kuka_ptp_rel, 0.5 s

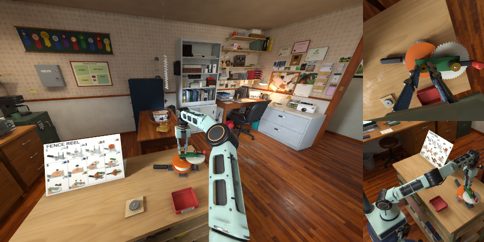R joints 41 59 57 56 -47 84 -162, 642 -191 160, 0 0 -100, -25 -97 0, 26. Torso joints 330. Camera 5 98 683, 84 -37 -39, -40 -92 0

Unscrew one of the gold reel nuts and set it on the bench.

PTP_REL {A1 -0.03, A2 0.07, A3 -0.10, A4 0.06, A5 0.02, A6 -0.11, A7 0.05}
GRIP(37.7)
